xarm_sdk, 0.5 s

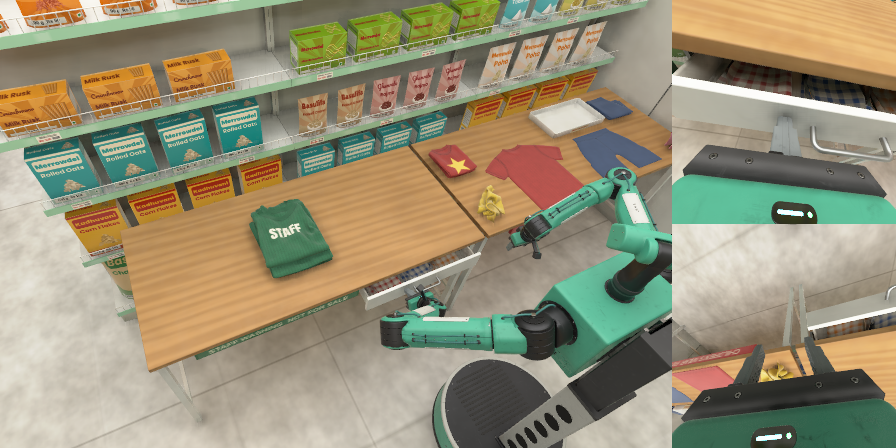R 458 -145 964, 24 -18 -95, 18 97 -14, 59. L 556 278 740, 85 0 -53, 0 -100 0, 0. Base. Camera -139 1034 2359, 56 -30 -77, -43 -90 4
right.set_servo_cartesian([457.5, -145.0, 964.3, -171.7, 15.4, 171.6])
right.set_gripper_position(457)
left.set_servo_cartesian([555.9, 278.4, 739.9, -179.6, -58.0, -0.6])
left.set_gripper_position(0)
base.move(0.0, 0.0, 0.0)

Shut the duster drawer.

right.set_servo_cartesian([457.8, -144.9, 964.1, -171.7, 15.3, 171.6])
left.set_servo_cartesian([587.2, 278.8, 739.7, -179.6, -58.1, -0.6])
